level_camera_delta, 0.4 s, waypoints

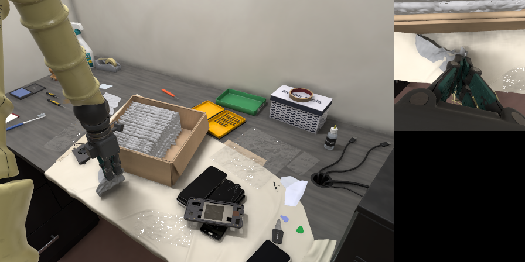R -294 594 597, 0 100 0, 72 0 -69, 2. Camera 667, -3 60 80, 100 5 0

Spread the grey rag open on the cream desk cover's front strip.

R545543468500500500498
